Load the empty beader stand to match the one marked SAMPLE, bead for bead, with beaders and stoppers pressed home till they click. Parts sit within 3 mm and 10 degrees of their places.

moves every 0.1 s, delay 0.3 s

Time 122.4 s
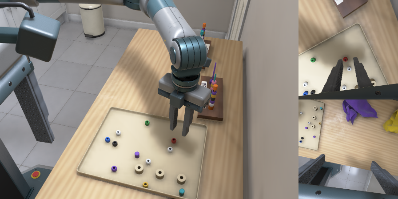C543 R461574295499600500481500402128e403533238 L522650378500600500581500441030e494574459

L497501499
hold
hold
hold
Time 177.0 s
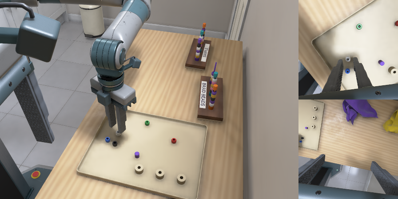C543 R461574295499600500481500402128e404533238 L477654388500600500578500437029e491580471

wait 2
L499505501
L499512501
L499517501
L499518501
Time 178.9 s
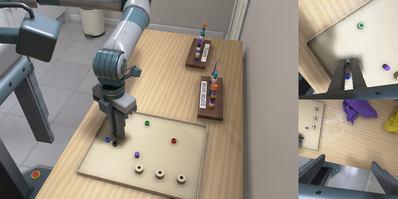C543 R461574295499600500481500402128e404533238 L477662388500600501578500437015e490585471

L499490501
L501480503
L512471511500499500500
L525468521500498501500
L538470530500496501500
L546474536500495500500
L550478538500495499500
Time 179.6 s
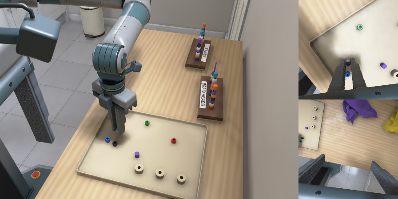C543 R461574295499600500481500402128e404533238 L478657389500600501578500437015e491582472

L552479538500495499500
L552480539500495500500e491484525
L553479541500495500500
L552479541500495499500
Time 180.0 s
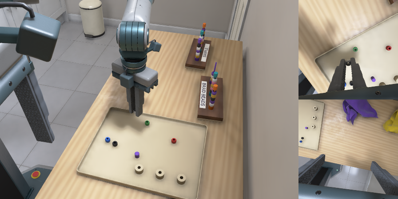C543 R461574295499600500481500402128e404533238 L493647400500600500581501441015e488575484

L552479541500495499500
L551479540500495499500
L552480540501495499500
L552480540501495499500
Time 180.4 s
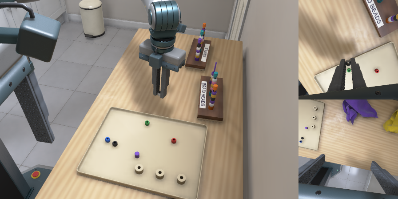C543 R461574295499600500481500402128e404534238 L512640413499600500584501446015e485570494

L553481541501495499500
L554483541500495499500
L555487542500495499500
L556490541501495499500
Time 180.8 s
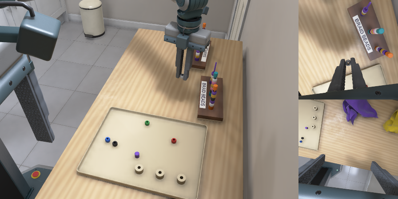C543 R461574295499600500481500402128e404534238 L531633427499600500588501452015e483566497

L554492538501496498500
L540494528501497498500
L523496517
hold
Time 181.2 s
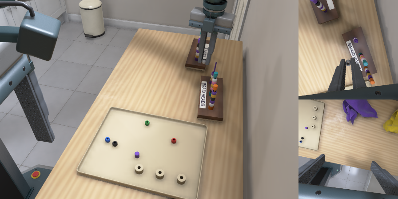C543 R461574295499600500481500402128e404534238 L551628442498600499590501457015e485564493

hold
L499499500
hold
hold
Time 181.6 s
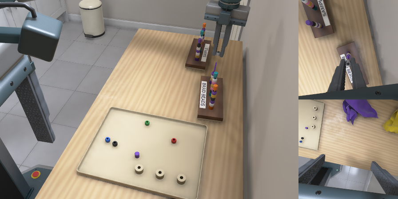C543 R461574295499600500481500402128e404534238 L563627449500600500592500460015e487563488

hold
hold
L498499499
hold
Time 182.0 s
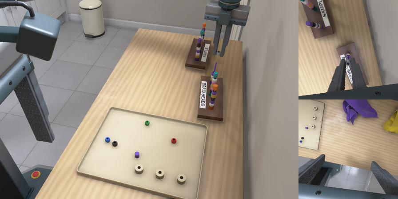C543 R461574295499600500481500402128e404534238 L563627449500600500591500460015e487563488

hold
hold
L498502499
L497506498
L496511497
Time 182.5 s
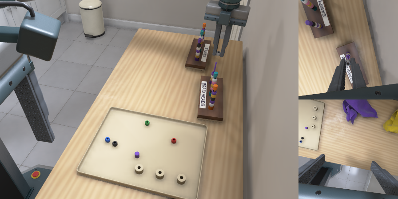C543 R461574295499600500481500402128e404534238 L563627449500600500591500460015e487563488

L496514497
L497516498
L498517499
L498521500
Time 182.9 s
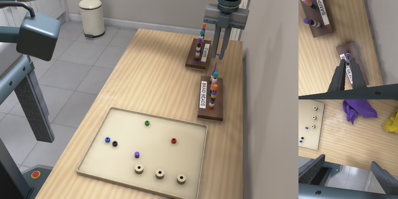C543 R461574295499600500481500402128e404534238 L562630448500600500591500459015e487564488

L498523500
L498523500
L497521499
L498516499
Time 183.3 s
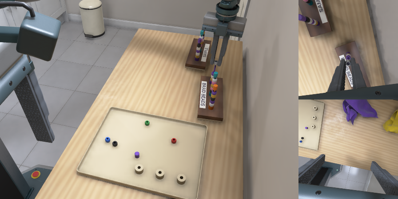C543 R461574295499600500481500402128e404534238 L562637447500600500591500460015e487568488

L498510500500500500514
hold
hold
hold
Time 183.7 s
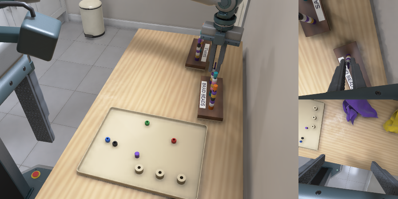C543 R461574295499600500481500402128e404534238 L561644447500600500591500460015e487572488

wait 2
L499493500
L499485500
L499472500
L498463500
L495463497
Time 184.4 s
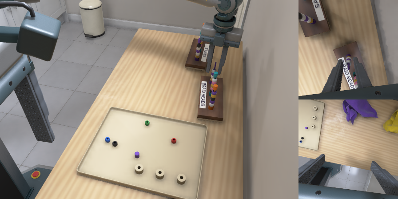C543 R461574295499600500481500402128e404534238 L561644447500600500591501460029e487572488

L491471493500501500500
L486485489500505500500e499491502
L480496484500509500500
L470506476500513500500
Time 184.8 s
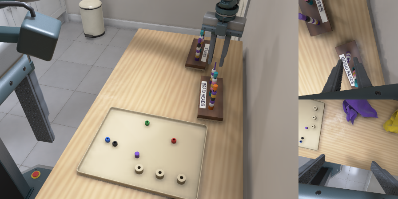C543 R461574295499600500481500402128e404534238 L561634447500600500591500460029e487567489

L461512469500515500500
L454514464500517500500
L451514463500518501500
L450514461500519501500
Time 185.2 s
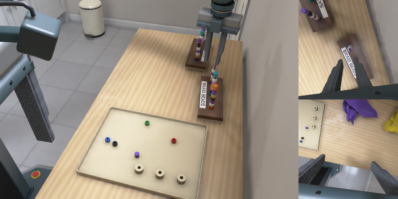C543 R461574295499600500481500402128e403533238 L555631441500600500587500451029e486565491

L450514459499519501500
L450514458499519501500
L450514458499519501500e506506487
L450514458500519501500
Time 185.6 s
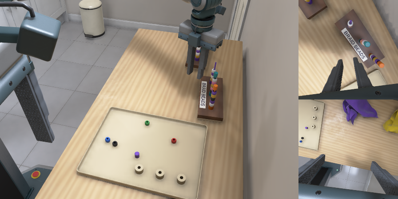C543 R461574295499600500481500402128e403533238 L538636429501600501575500434029e484568494

L450514458500519501500
L450512457500519501500
L450512457499519501500
L449512458499519501500
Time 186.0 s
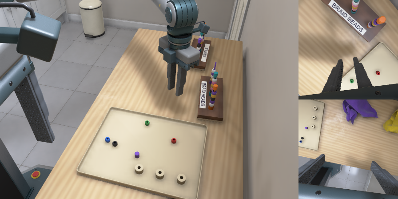C543 R461574295499600500481500402128e404534238 L521641414501600501557500418029e486570491

L449513460499519501500
L450514461500519500500
L450514461500519500500
L450514460500519500500
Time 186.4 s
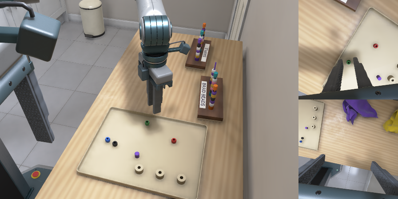C543 R461574295499600500481500402128e404533238 L503646399500600501537500407029e489573482

L452512461499518501500
L465509471499513501500
L479505484499508501500
L491502495
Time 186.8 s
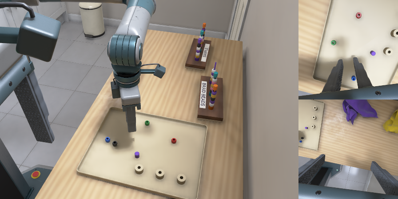C543 R461574295499600500481500402128e404533238 L486651385501600501514501401029e492577469

hold
L499500501500500500500
hold
hold
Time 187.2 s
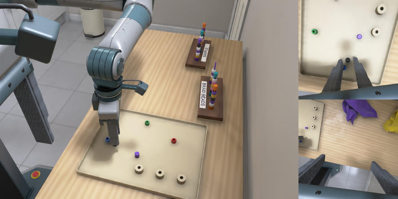C543 R461574295499600500481500402128e404533238 L476654377500600500501500400029e493580460

hold
hold
L499499502
L500499503
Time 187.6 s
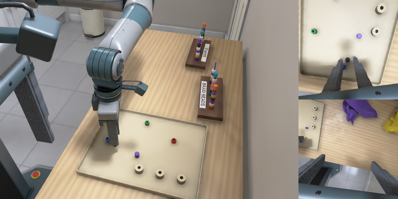C543 R461574295499600500481500402128e404534238 L476654377500600500501500400029e493580460

hold
hold
L499499501
hold
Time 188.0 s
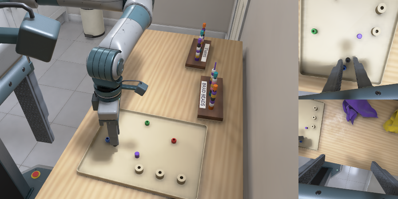C543 R461574295499600500481500402128e404533238 L476654378500600500501500400029e493580460

hold
L499505501
L500512501e499506498
L500517501e499508500
L501517501
L499514502
L498509502
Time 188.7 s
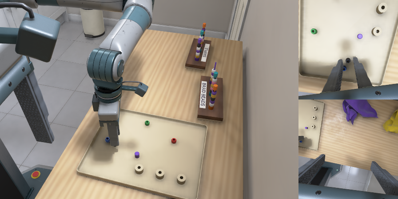C543 R461574295499600500481500402128e404533238 L476656378500600501501501400029e493581460

hold
hold
hold
L499499501500500500471
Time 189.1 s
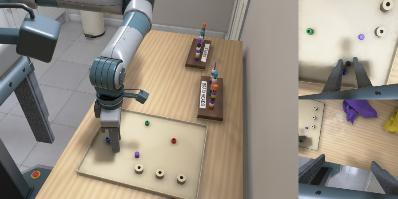C543 R461574295499600500481500402128e404533238 L477661378500600501501501400029e492584460

hold
hold
hold
hold
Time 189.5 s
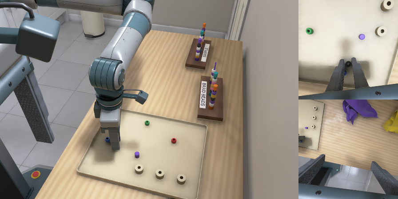C543 R461574295499600500481500402128e404533238 L476662378500600501501501400014e492584460

hold
L499490501
L501480502
L510471510
L521469520500499500500
L534472531
L542476537500498500500
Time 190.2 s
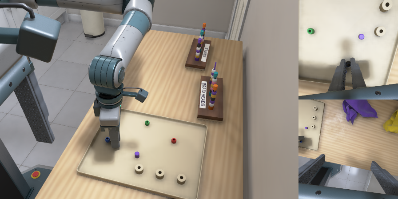C543 R461574295499600500481500402128e404533238 L477659378500600500501500400014e493582460

L548480540
L550482541500498500500
L550482541
L550482542500498499500
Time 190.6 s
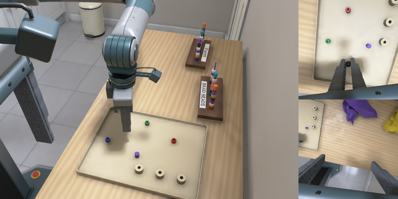C543 R461574295499600500481500402128e404533238 L487649386500600500503500400014e492575471

L548481542
L548481543500498499500
L548480542
L549481542
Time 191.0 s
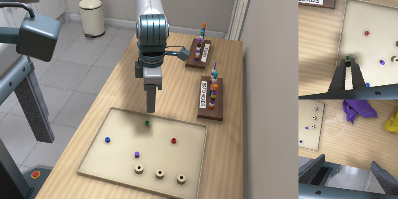C543 R461574295499600500481500402128e404533238 L505643400499600500504500400014e489571483

L549481542501498499500
Re502500501 L549480542e497488506
L548480542501498499500e498489503
L547481543500498499500e500490500
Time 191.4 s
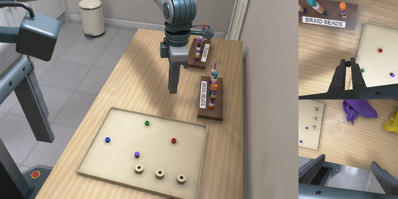C543 R461574295499600500481500402128e404533238 L523636415499600500506500400014e486568491

L547485542
L548490542501498499500
L550494542
L549495541501498499500
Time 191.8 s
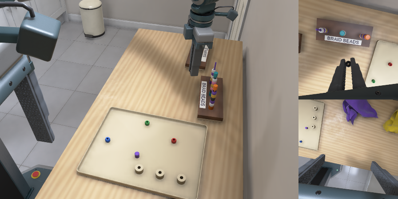C543 R461574295499600500481500402128e403533238 L541630429499600500508500400014e485564493

L536496531
L521497518
L508498507
hold
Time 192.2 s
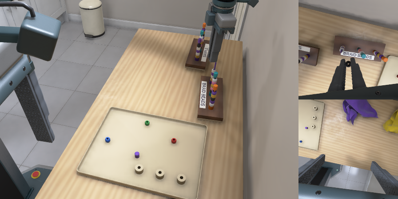C543 R461574295499600500481500402128e403533238 L559627444499600500510500401014e487562489

hold
hold
hold
hold
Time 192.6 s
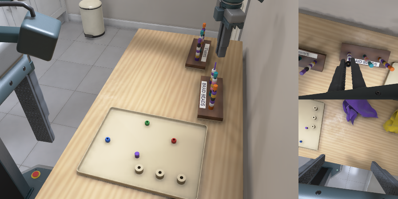C543 R461574295499600500481500402128e403533238 L564626449500600500511500401014e488562486

hold
L498499499
hold
hold
hold
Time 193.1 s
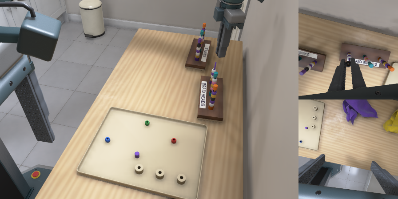C543 R461574295499600500481500402128e403533238 L565626448500600500511500401014e488562486

L496508499
L493517498
L494522498
L496521500
L498522500
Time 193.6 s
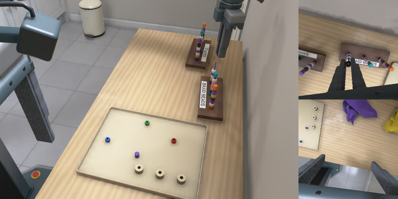C543 R461574295499600500481500402128e403533238 L564627448500600500511500401014e488562486

L498524500
L498519500
L499512501500500499515
L499505501
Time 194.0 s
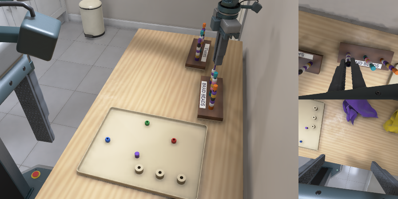C543 R461574295499600500481500402128e403533238 L563635448500600500511500401014e488566487

hold
hold
hold
hold
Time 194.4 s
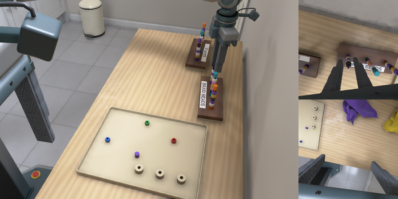C543 R461574295499600500481500402128e403533238 L563641448500600500511500401029e487569487

L499495500
L499491500
L499481500
L497474498
L488471487
L476474473
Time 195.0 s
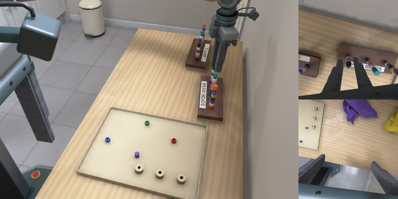C543 R461574295499600500481500402128e403533238 L563640448500600500511500401029e487569487

L464483460
L457494453
L454505450
L454513449
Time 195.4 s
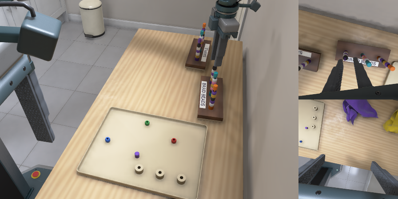C543 R461574295499600500481500402128e403533238 L560631444501600500511500401029e487565489

L455517449
L455519450
L454518449
L454517449e508510477
